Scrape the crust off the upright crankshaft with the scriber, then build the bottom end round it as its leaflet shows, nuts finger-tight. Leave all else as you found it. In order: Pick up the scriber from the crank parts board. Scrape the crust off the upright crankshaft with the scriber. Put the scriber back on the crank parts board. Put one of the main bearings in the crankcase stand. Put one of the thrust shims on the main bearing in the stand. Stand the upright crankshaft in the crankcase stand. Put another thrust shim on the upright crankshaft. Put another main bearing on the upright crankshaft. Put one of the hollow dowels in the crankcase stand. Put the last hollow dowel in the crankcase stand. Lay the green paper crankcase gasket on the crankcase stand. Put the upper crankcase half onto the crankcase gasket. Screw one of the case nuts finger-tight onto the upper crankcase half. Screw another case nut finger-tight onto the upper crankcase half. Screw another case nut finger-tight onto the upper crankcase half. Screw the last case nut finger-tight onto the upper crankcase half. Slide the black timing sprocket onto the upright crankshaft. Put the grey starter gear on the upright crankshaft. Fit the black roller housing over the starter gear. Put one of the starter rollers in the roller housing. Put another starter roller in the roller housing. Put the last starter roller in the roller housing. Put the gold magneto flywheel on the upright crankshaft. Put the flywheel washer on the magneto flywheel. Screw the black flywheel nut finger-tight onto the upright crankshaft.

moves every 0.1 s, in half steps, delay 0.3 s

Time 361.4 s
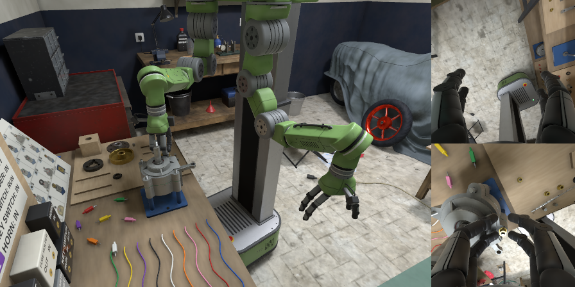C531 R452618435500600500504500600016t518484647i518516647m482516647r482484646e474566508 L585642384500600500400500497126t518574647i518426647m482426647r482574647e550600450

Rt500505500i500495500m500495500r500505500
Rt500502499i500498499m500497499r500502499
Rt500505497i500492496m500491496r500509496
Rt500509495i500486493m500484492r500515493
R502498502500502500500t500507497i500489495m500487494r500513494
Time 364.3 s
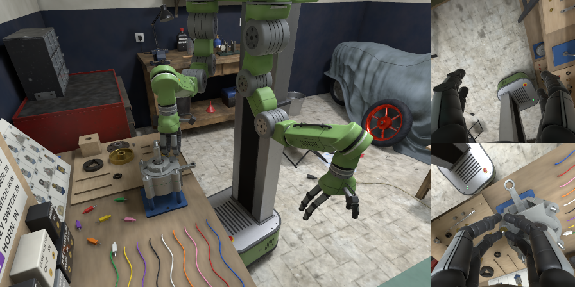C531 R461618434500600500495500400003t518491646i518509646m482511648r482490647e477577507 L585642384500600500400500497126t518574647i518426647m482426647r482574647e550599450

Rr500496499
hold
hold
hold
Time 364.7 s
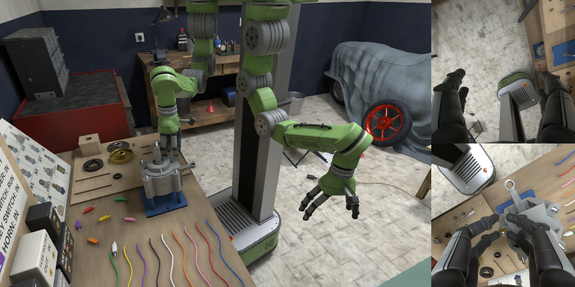C531 R461618434500600500495500400013t518485647i518514646m482514647r482485647e477578507 L585642384500600500400500497126t518574647i518426647m482426647r482574647e550599450

R501500504500486500500
R500500510500450500500
R499500516500418500500
R497500518500404500500
R495500515500404500500
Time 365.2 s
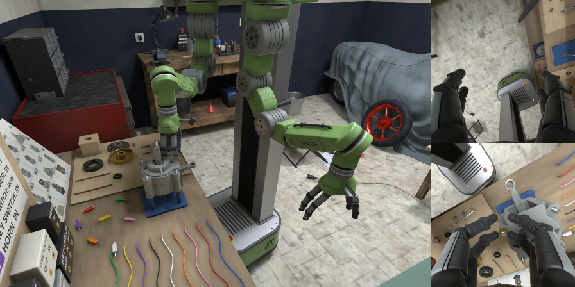C531 R461618434500600500498500400017t518484646i518516646m482515646r482484646e477578507 L585642384500600500400500497126t518574647i518426647m482426647r482574647e550599450

R492500513500404500500
R490500512500404500500
R488502512500404500500
R486500508500402500500
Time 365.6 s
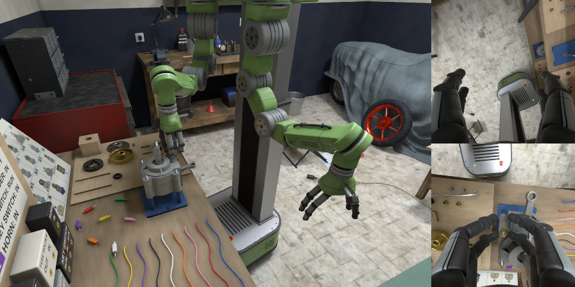C531 R460619437500600500558500419017t518484646i518516646m482516646r482484646e477576510 L585642384500600500400500497126t518574647i518426647m482426647r482574647e550599450

R485500505500402500500e495474503 Le500502500
R485500503500404500500
R487500502500404500500e494490497
R490500498500418500500
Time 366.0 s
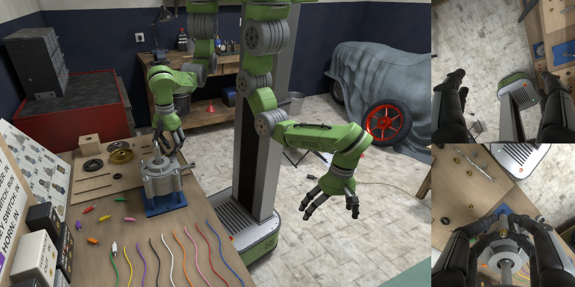C531 R458619439500600500597500475017t518484646i518516646m482516646r482484646e477572512 L585642384500600500400500497126t518574647i518426647m482426647r482574647e550599450

R494498499500454500500
hold
R500500502498498502500
hold
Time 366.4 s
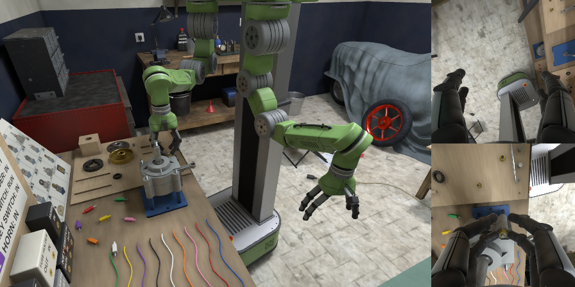C531 R455619439500600500592499540017t518484646i518516646m482516646r482484646e476569512 L585642384500600500400500497126t518574647i518426647m482426647r482574647e550600450

R502500502500500500500
hold
hold
hold
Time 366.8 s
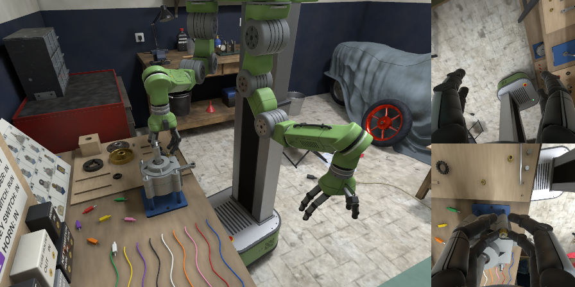C531 R454619438500600500589500546017t518484646i518516646m482516646r482484646e476569512 L585642384500600500400500497126t518574647i518426647m482426647r482574647e550600450

Rt500501500i500499500m500499500r500500501
Rt500505500i500496500m500495500r500504500
Rr500504500
Rt500505500i500496500m500495500r500504500
Rt500501499i500498499m500497499r500502499
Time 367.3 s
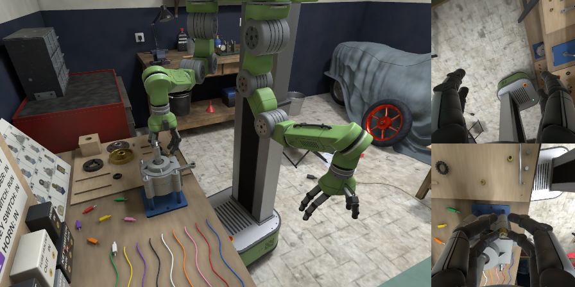C531 R455619439500600500589500546016t518484646i518516646m482515647r482485646e476569512 L585642384500600500400500497126t518574647i518426647m482426647r482574647e550600450

Rt500508497i500489496m500487495r500512496
Rt500501500i500498500m500498500r500503500
Rt500504499i500493498m500491497r500508498
Rt500505498i500493497m500491497r500508497
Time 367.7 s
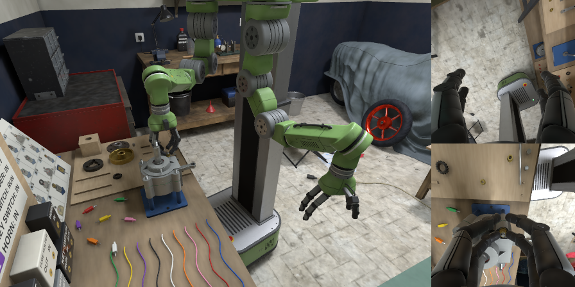C531 R455619438500600500589500546006t518490646i518511646m482512646r482487646e476569512 L585642384500600500400500497126t518574647i518426647m482426647r482574647e550600450

R500508502502502500500t500506497i500491496m500489496r500510496
R502508502502508500500t500506497i500492496m500489495r500511495
R506510503502540500500t500507497i500492496m500487494r500512495
R511510506502578500500i500493497m500488495
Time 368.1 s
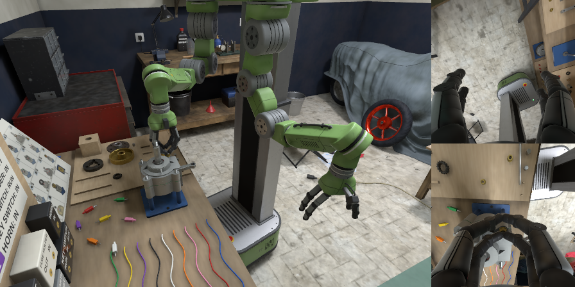C531 R455618438500600499589500546000t518494645i518505644m482507645r482492645e476569512 L585642384500600500400500497126t518574647i518426647m482426647r482574647e550600450

R515510505502602500500t500505498i500495498m500490496r500510496
R516512503502608500500t500497502i500506504m500504503r500497503
R516512501502608498500m500505503
R514512499502608498500m500505503r500497503
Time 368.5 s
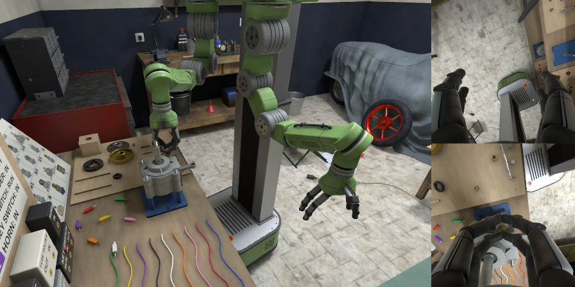C531 R456618439500600499599500511000t518494645i518503643m482506644r482493644e476570512 L585642384500600500400500497126t518574647i518426647m482426647r482574647e550600450

R515514497502610498500m500502501
R512508492502606498500
R509508494502574498500m500498500r500502500e501510486
R502506498500532498500r500503499e501502494
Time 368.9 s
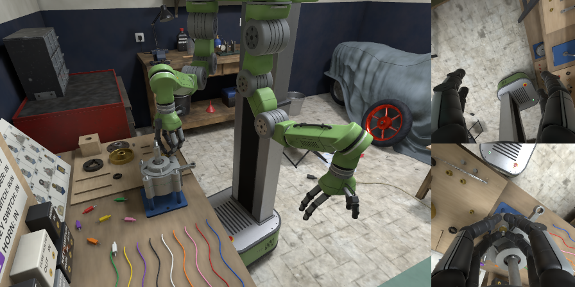C531 R459618438499600499579500438002t518491647i518509647m482511647r482489647e477575511 L585642384500600500400500497126t518574647i518426647m482426647r482574647e550600450

hold
R499504504
Rm500498499
hold
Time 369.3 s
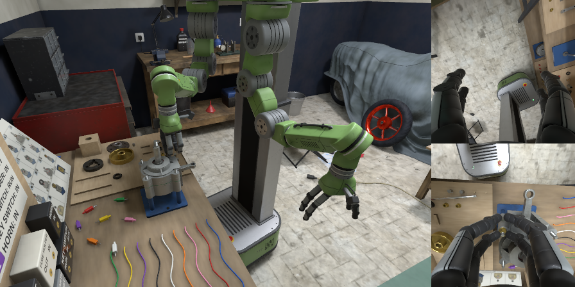C531 R461619436500600500546500411003t518491647i518509647m482511647r482487648e477578509 L585642384500600500400500497126t518574647i518426647m482426647r482574647e550600450

R500500500500500500500t500495500i500505500m500503500r500498500
Rt500493500i500507500m500505500r500496499
Rr500497499
hold
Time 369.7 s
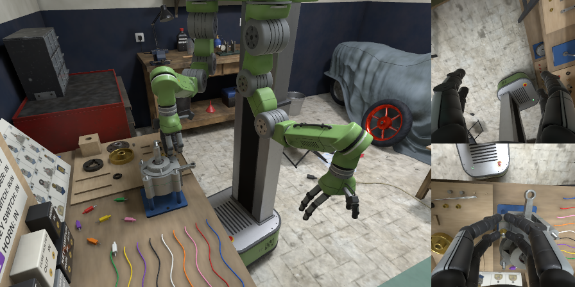C531 R461619437500600500546500411003t518491647i518509647m482511647r482487647e477578509 L585642384500600500400500497126t518574647i518426647m482426647r482574647e550600450

hold
Rm500503501
hold
hold
R496502509500460500500
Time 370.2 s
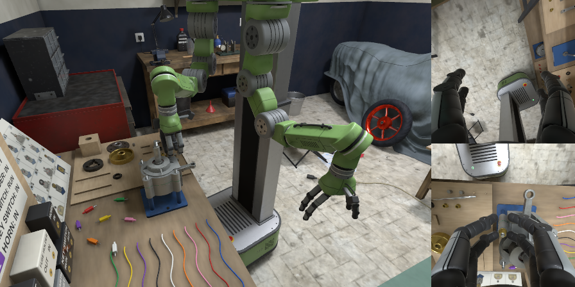C531 R461619436500600500546500411016t518484647i518516647m482514646r482484647e477578509 L585642384500600500400500497126t518574647i518426647m482426647r482574647e550600450

R489502514500420500500
R487502514500402500500
R488502512500402500500
R488502510502400500500
R486502508502406500500e497476504 Le500502498
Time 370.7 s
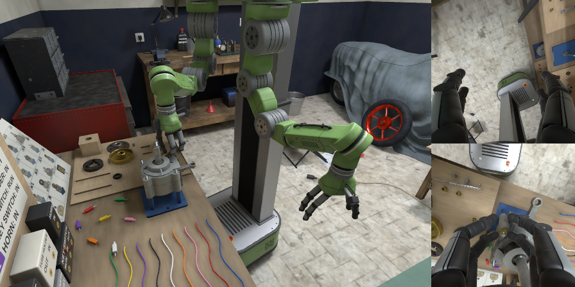C531 R459619438500600499574499433016t518484647i518516647m482515646r482484647e477577510 L585642384500600500400500497126t518574647i518426647m482426647r482574647e550600450

R491500502500440500500e498482502
hold
hold
hold
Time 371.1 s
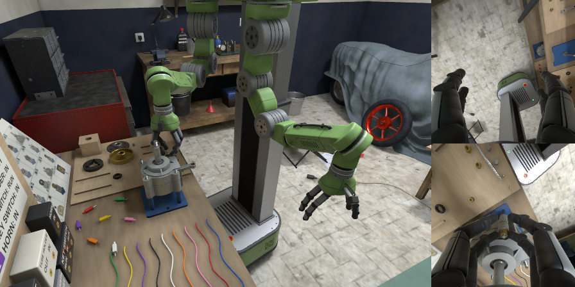C531 R456620439500600500600500494016t518484647i518516647m482516647r482484647e476573512 L585642384500600500400500497126t518574647i518426647m482426647r482574647e550600450

Rt500506500i500495500m500494500r500505500
hold
Ri500495500m500494500r500505500
Rt500504498i500495498m500495498r500504498
Rt500507497i500490496m500489495r500510496
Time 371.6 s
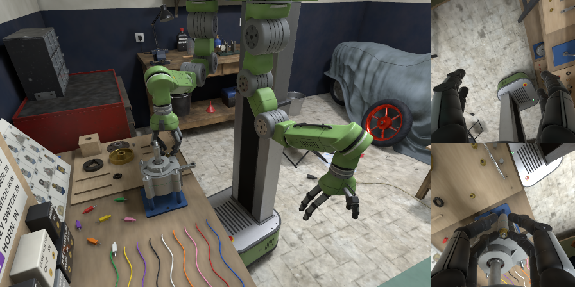C531 R456619439500600500600500498014t518485647i518515647m482515647r482485647e476572512 L585642384500600500400500497126t518574647i518426647m482426647r482574647e550600450

R499502504500504500500t501500500i500499500m500497499r500503500
R504504503502528500500m500499501
R510508500502566500500t500498501
R515508497502594500500m500500501
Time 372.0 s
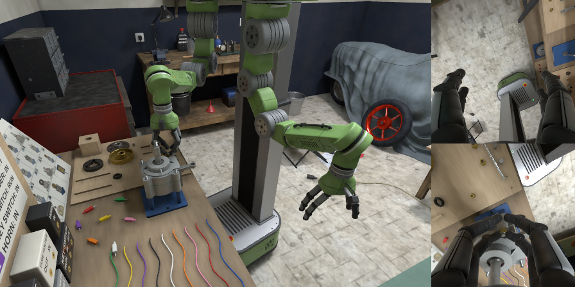C531 R457619439500600499600500498000t518493645i518508645m482510646r482489645e476572512 L585642384500600500400500497126t518574647i518426647m482426647r482574647e550600450

R513506494500604500500
R511506496500584498500
R508504499500544498500
Rm500497499r500503499
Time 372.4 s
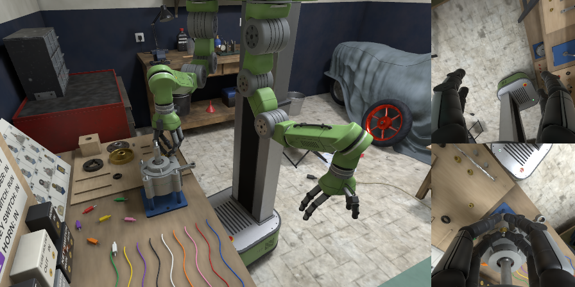C531 R458618438499600500591500459002t518491647i518509646m482511647r482489647e477574511 L585642384500600500400500497126t518574647i518426647m482426647r482574647e550600450

hold
hold
Rr500502500
Rt500498500i500503500m500501500r500500499
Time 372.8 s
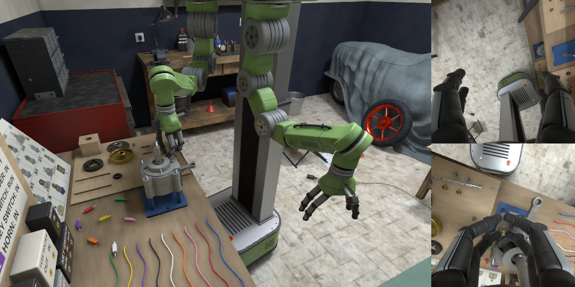C531 R459619437500600499569500428003t518491647i518509646m482511647r482489647e477577510 L585642384500600500400500497126t518574647i518426647m482426647r482574647e550600450

Rt500493500i500507500m500505500r500496500
Rt500494500
Rm500503500
hold
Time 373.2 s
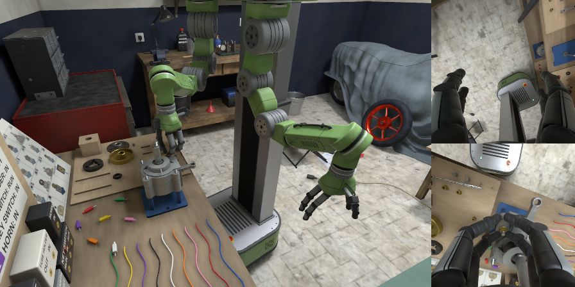C531 R460619437500600499569500428004t518490647i518510646m482511647r482488647e477577510 L585642384500600500400500497126t518574647i518426647m482426647r482574647e550600450

hold
hold
hold
hold
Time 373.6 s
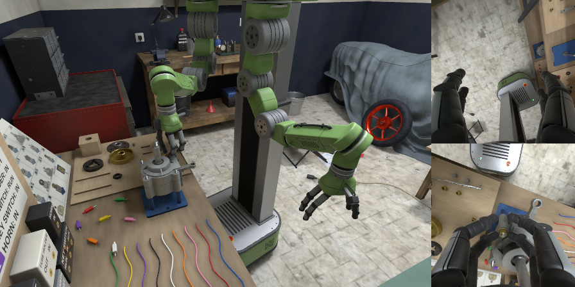C531 R460619437500600500569499428016t518484647i518516646m482514646r482484647e477577510 L585642384500600500400500497126t518574647i518426647m482426647r482574647e550600450

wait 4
R498492502t500499500i500501500m500503501r500499500
R498484502t500497500i500503500m500505501r500497500
R500474502t500497500r500497500
R502472502
R502480502
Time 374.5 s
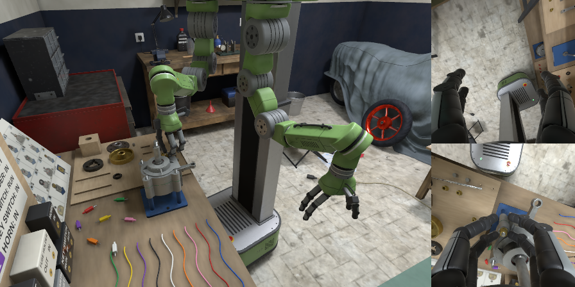C531 R460618437500600500570500428017t518484647i518516646m482516646r482484647e477577510 L585642384500600500400500497126t518574647i518426647m482426647r482574647e550600450

hold
hold
hold
hold
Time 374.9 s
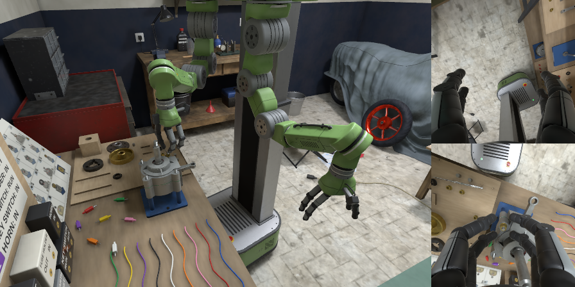C531 R460614437500600500570500428022t518481647i518519646m482519647r482481647e477574510 L585642384500600500400500497126t518574647i518426647m482426647r482574647e550600450

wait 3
R480490511
R458482521
R441500532500490500500
R438526539500480500500
R444546539500470500500
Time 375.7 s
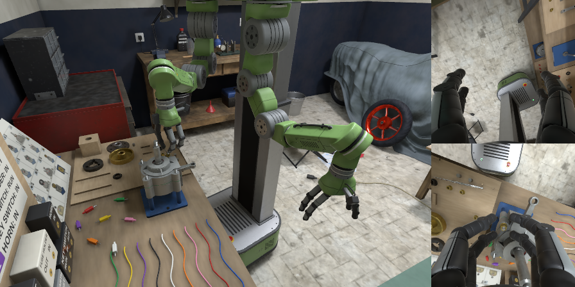C531 R458614438500600500570500428022t518481647i518519646m482519647r482481647e476573510 L585642384500600500400500497126t518574647i518426647m482426647r482574647e550600450

R454554530500464502500
R463558522500462502500
R467560516500462500500
R468562510500460500500
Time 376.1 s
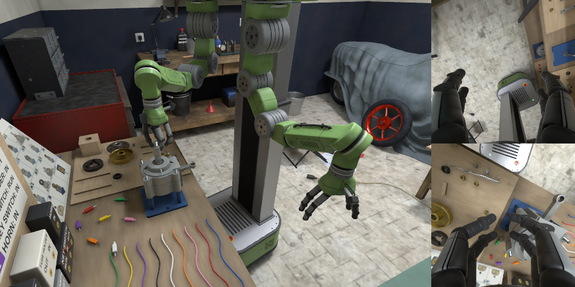C531 R446617445501600500578499438022t518481647i518519646m482519647r482481647e473575514 L585642384500600500400500497126t518574647i518426647m482426647r482574647e550600450

R466564506500460502500
R464568499498464502500
R464572495498468502500
R471562493498480502500
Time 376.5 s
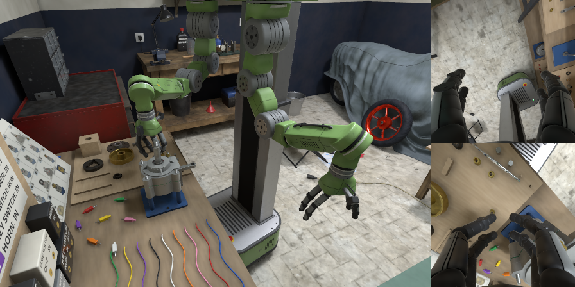C531 R438630448501600500592499462022t518481647i518519646m482519647r482481647e471580516 L585642384500600500400500497126t518574647i518426647m482426647r482574647e550600450

R481546492
R491524496
hold
hold
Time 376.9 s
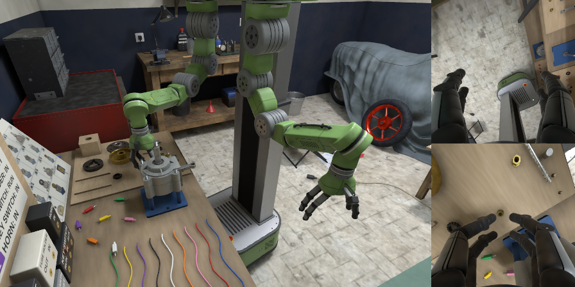C531 R431645447501600500599499483022t518481647i518519646m482519647r482481647e468584514 L585642384500600500400500497126t518574647i518426647m482426647r482574647e550600450

R500496502500500500500
hold
hold
R500514500500502500500
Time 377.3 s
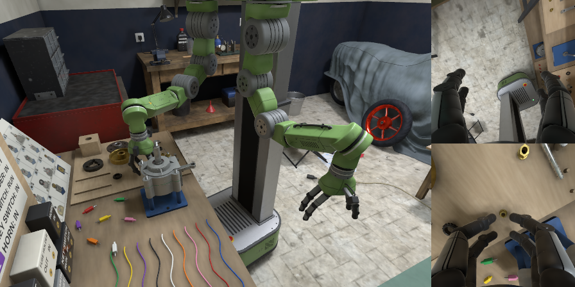C531 R430648446500600500599500484022t518481647i518519646m482519647r482481647e467586514 L585642384500600500400500497126t518574647i518426647m482426647r482574647e550600450

R500526498500504500500
R502528500500504500500
R502518502
R502510502
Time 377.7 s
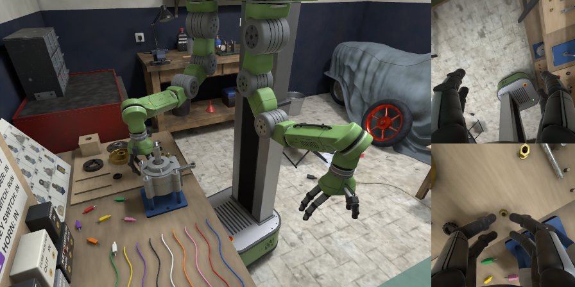C531 R430649446500600500599500483022t518481647i518519646m482519647r482481647e467585513 L585642384500600500400500497126t518574647i518426647m482426647r482574647e550600450

hold
hold
Rt500503500i500498500m500497500r500503500
Rt500505500i500496500m500495500r500505500
